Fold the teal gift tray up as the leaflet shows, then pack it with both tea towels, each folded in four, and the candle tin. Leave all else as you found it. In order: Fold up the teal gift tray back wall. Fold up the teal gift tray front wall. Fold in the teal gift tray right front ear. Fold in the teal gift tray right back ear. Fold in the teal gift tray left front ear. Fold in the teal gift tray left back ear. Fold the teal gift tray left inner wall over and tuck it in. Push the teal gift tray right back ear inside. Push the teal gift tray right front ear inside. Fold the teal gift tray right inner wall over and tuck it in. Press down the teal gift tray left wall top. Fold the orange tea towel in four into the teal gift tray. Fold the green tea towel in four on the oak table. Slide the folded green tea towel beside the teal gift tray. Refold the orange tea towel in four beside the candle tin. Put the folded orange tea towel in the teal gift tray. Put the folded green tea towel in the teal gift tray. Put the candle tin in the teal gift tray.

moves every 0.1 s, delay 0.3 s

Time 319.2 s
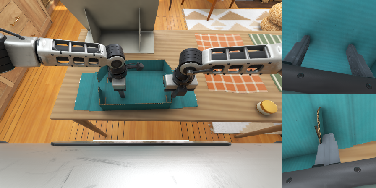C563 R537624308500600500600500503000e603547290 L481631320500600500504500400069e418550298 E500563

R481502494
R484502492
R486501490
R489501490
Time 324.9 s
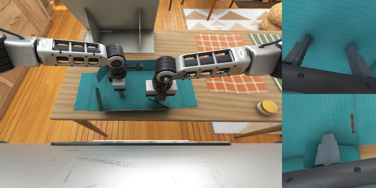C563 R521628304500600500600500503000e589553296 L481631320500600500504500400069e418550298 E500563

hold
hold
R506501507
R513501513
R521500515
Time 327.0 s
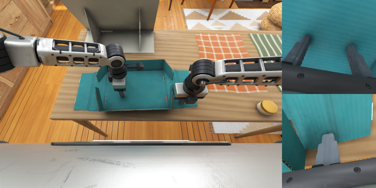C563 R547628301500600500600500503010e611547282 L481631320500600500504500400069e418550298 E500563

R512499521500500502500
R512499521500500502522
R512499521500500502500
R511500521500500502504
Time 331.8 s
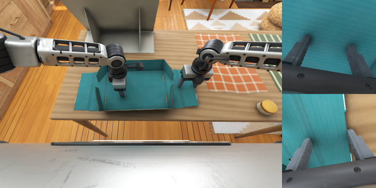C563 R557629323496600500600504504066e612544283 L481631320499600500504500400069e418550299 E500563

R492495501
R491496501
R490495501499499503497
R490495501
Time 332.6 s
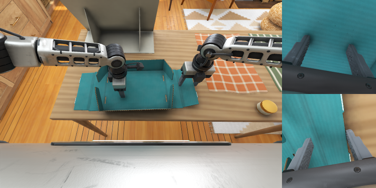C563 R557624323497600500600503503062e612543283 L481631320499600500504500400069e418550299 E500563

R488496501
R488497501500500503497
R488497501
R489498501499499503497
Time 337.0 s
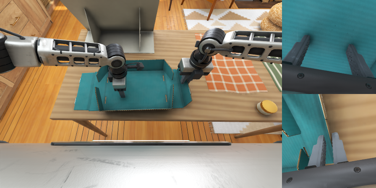C563 R552619323494600500600505503013e611541285 L481631320500600500504500400069e418550299 E500563

hold
R499502501500500501497
hold
R500502502499500500500
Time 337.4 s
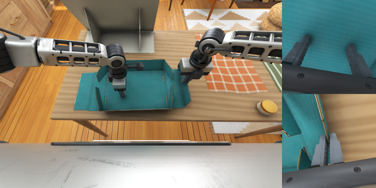C563 R552619323495600500600505503006e611541285 L481631320500600500504500400069e418550299 E500563

R500502502499500499500
R499502502499500497500
R497503502499499496505
R497503502499499496500
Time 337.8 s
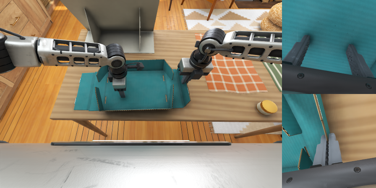C563 R551619323494600500600506503002e611542284 L481631320500600500504500400069e418550299 E500563

R497503502499500497500
hold
hold
hold
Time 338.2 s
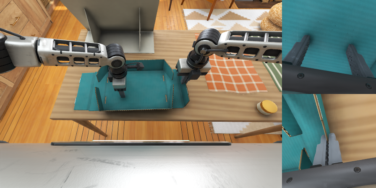C563 R551620323499600500600501504002e609542286 L481631320500600500504500400069e418550299 E500563

R498499502
R497496502499499500500
R497493502
R496491502
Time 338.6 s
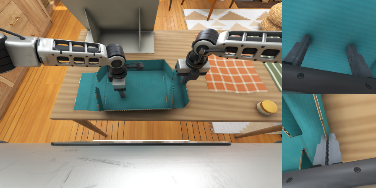C563 R551620323500600500600500503002e609542287 L481631320500600500504500400069e418550299 E500563

R495490502
R495490502
R493489502
R492488502
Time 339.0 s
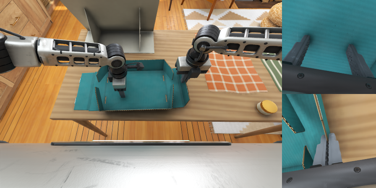C563 R550616323501600500600499504002e609541287 L481631320500600500504500400069e418550299 E500563

R490488502
R489489502
R488490502
R487491502
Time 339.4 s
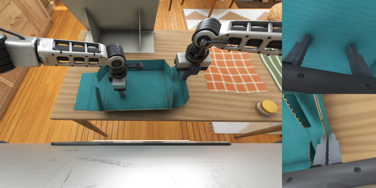C563 R548611323501600500600499504002e608539288 L481631320500600500504500400069e418550299 E500563

R486492502
R485493502
R484494502
R484495501
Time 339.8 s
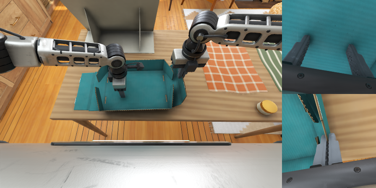C563 R544607322501600500600499504002e606538291 L481631320500600500504500400069e418550299 E500563

R485497501
R486499501
R487499501
R490500501
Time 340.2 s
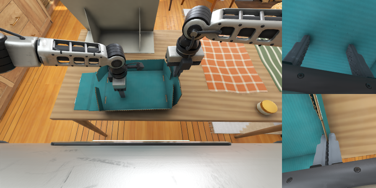C563 R538604322502600500600498504002e602537293 L481631320500600500504500400069e418550299 E500563

hold
R496501502
hold
hold
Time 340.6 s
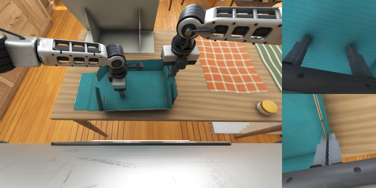C563 R534604322501600500600499504002e600537296 L481631320500600500504500400069e418550299 E500563

R500501502500500502514
R502502502500500503528
R503502502
R504502502499500502520
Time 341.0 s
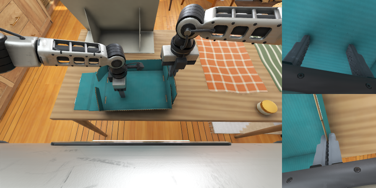C563 R534604322501600500600499504003e599537296 L481631320500600500504500400069e418550299 E500563

R509502502
R514503502500500500520
R515503502
R514502502 L500514498
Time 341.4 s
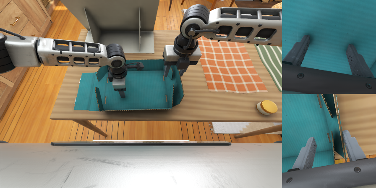C563 R536604322498600500600502503050e601537294 L481631320500600500504500400069e418550299 E500563

R509497502 L500507498
R504490502 L500497498
R503483501 L500482498498500499500
R506479499500500500495e505488497 L499467500499500499508
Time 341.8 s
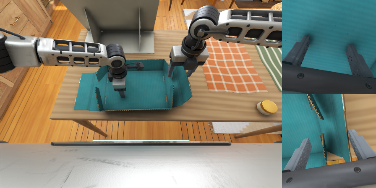C563 R542605322498600500600502504070e606537291 L481631320500600500504500400069e418550298 E500563

R514485500e509488493 L497462500
R522494501499500500496 L493462500499500500512
R527499501 L489464499
R528500501500500500496 L485468500500500500509
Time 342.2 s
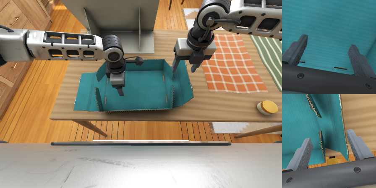C563 R544597322498600500600502504065e608534289 L481621319500600498504498400077e416547298 E500563

R528501500 L477480500
R527501500 L468492499500500500508
R522501501 L463499498
R516501501 L463501498500500500504e474492480
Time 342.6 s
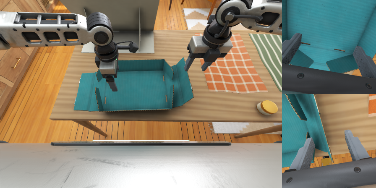C563 R556596323498600500600502504057e614531283 L475606319501600498504498400098e409539297 E500563

R508501501 L469502499e480494483
R503501501500500500503 L478501499
L489501499
R500500500500500500495
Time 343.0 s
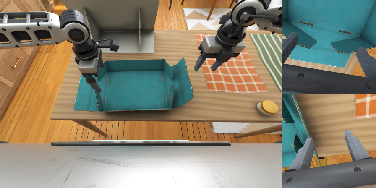C563 R565596323498600500600502504057e619531276 L460605318501600498504498400110e398535289 E500563

hold
hold
hold
hold
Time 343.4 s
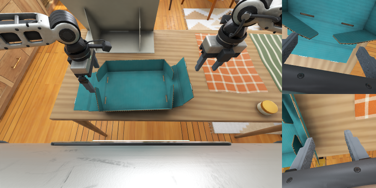C563 R565596323498600500600502504055e620531276 L456605318501600498504498400110e394535285 E500563

R500501500
L500501501
R499505500 L500507503501500501500
R499509500500500499500 L501512504502500501500
R499514500 L501513503
R498517500500500499500 L500511501
R497519500 L500507500
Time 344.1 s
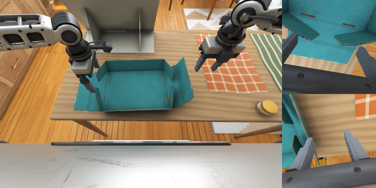C563 R564598323498600500600502504055e619531276 L456607319500600499504499400110e394535285 E500563

R497518500500500499500 L500504500500500500488
R498515500 L500504499
R499511500 L500506499500500500478
R500506500 L500507499
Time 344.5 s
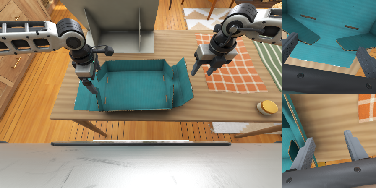C563 R564605323500600500600500504055e618534278 L456611319500600500504500400110e395537286 E500563

L500507499500500500491
L500509499
L501509499499500500493
L501511499
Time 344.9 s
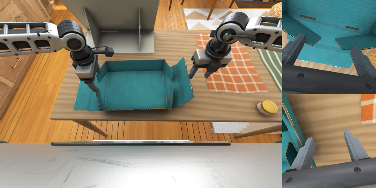C563 R563609323500600500600500504055e617536279 L456612319499600500504500400077e395538286 E500563

L501510499500500499495
L501511499
L500510499499501500496
L500512499
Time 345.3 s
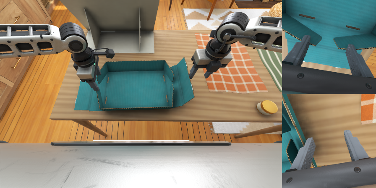C563 R563609323500600500600500504055e617536279 L456614319499600500504500400062e395538286 E500563

L501511499
hold
L501510499499500499500
hold
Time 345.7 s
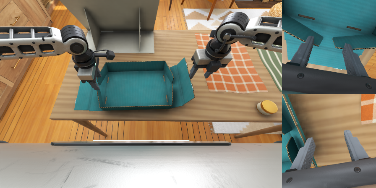C563 R563609323500600500600500504055e617536279 L456615319499600500503500400054e396539286 E500563

hold
hold
L502510499
L502511499
L502512499
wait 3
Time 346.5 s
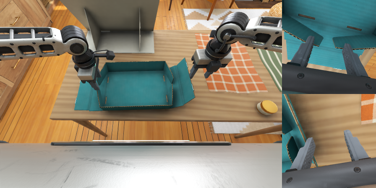C563 R563609323500600500600500504055e617536279 L456615320499600500504500400054e396539286 E500563

L502512499
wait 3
R500505502
R499507502
R494503501
R489497501
R486493501
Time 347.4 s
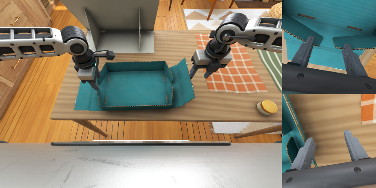C563 R563610323500600500600500504055e617536279 L455616320499600500504501400053e396539287 E500563

R485493501
R483493501
R482493500
R481493501e491495511
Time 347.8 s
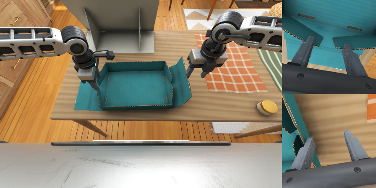C563 R559608323500600500600500504055e615537281 L455616320498600500504501400053e396539287 E500563

R480494501
R480495501
R480497501
R480499501
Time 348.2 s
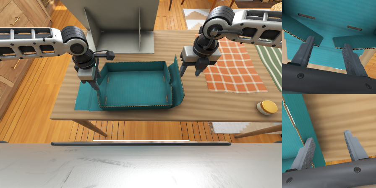C563 R551605323500600500600500504055e611536286 L455616320498600500504500400053e396540287 E500563

R481500501
R483502500
R485503500
R491503501500500500500
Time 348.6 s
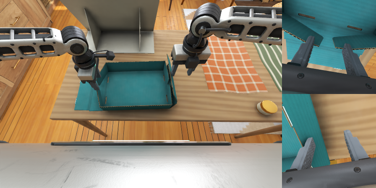C563 R542603323500600500600500504055e606536291 L455616320498600500504500400053e396540287 E500563

R497502501
hold
hold
R494504501
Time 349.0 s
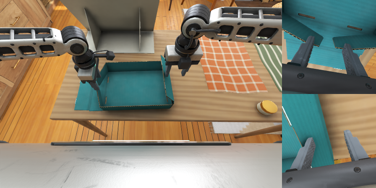C563 R537604322501600500600499504055e602537294 L455616320498600500504500400053e396540287 E500563

R489508501
R488511501
R489512501
R491512501
R492513501
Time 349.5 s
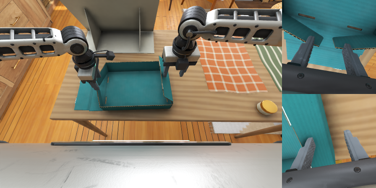C563 R535606322501600500600499504055e600538295 L455616320498600500504500400053e396540287 E500563

R494514501
R496512501
R498508500
hold
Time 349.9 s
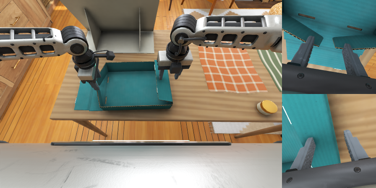C563 R531610322501600500600499504055e596541297 L455616320498600500504500400054e396540287 E500563

hold
hold
R499507501
R498511501500500500496
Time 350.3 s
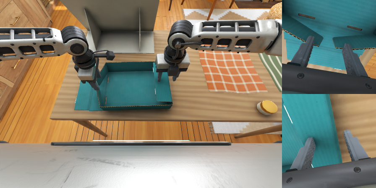C563 R530613322501600500600499504055e595542297 L455616320498600500504500400054e396540287 E500563

R498513501
R500513500499500500494
R500515500
R501514500500500499494 L503512499
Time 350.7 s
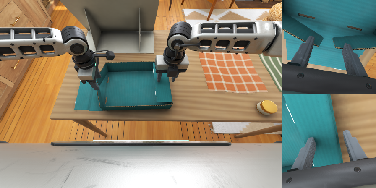C563 R530615322500600501600500504051e595543297 L455616320498600500504501400054e396540287 E500563

R502513501
R502513501499500500494
R504512501
R503513501
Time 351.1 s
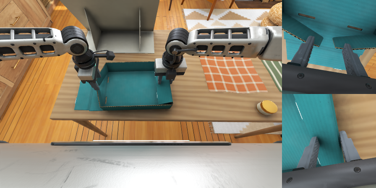C563 R530619322500600501600500503039e594545297 L455616320498600500504500400053e396540287 E500563

R503512501
L504512498
hold
L504512498
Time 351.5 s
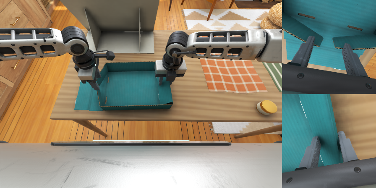C563 R530622323500600500600500503034e594546297 L455616320498600500504500400053e396540287 E500563

R502506500500500499497
R502505500500500499496
R502504500499500500509
R501504500499500500494
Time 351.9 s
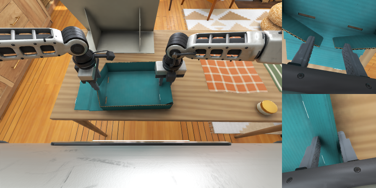C563 R530623322500600500600500503034e594547296 L455616320498600500504500400053e396540287 E500563

R502505500
R502505500499500500490
R504505500499500499490
R502505500500499500492 L504512498
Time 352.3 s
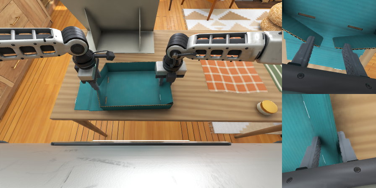C563 R531623322500600501600500503030e594547296 L455616320498600500504500400053e396540287 E500563

R502505500
R502506500499500500490
R503506500499500499491
hold
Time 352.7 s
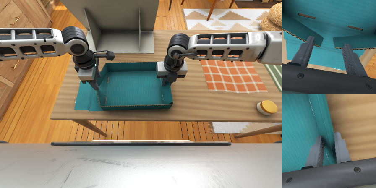C563 R532623322500600501600500503020e595547296 L455616320498600500504500400053e396540287 E500563

R503505500 L504512498
hold
R502504500499500500492
hold
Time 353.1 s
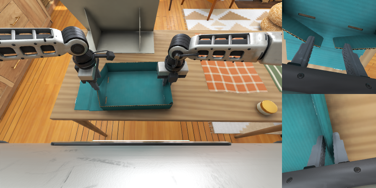C563 R532624323500600501600500503015e596547295 L455616320498600500504500400053e396540287 E500563

R501504500499500499497
hold
hold
L504512498
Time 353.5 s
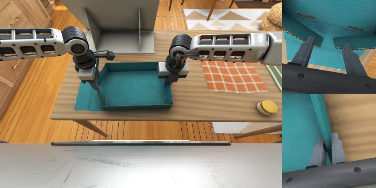C563 R533624323499600501600501503010e596547295 L455616320498600500504500400053e396540287 E500563

hold
R500503500
hold
hold
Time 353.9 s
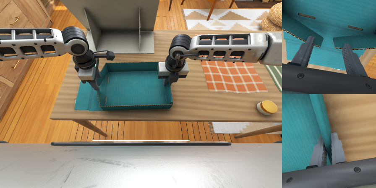C563 R533624323500600501600500503010e596547295 L455616320498600500504500400053e396540287 E500563

hold
hold
R500503500499500500496
hold
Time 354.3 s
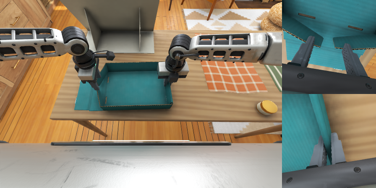C563 R533624323500600501600500503010e596547295 L455616320498600500504500400053e396540287 E500563

hold
hold
R499503500500499500497
R499504500
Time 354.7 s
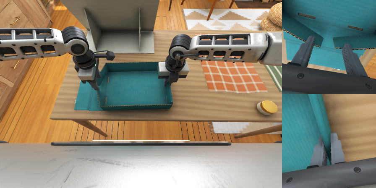C563 R533624323500600500600500503008e596547295 L455616320498600500504500400053e396540287 E500563

R499506500
R499507500499500500500
hold
hold
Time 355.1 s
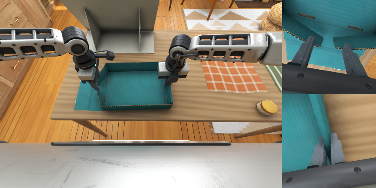C563 R533624323500600501600500503008e596547295 L455616320498600500504500400053e396540287 E500563

R500504500499500500505
R499502500499500500508 L504513498
R498500501
R498500501500500500507
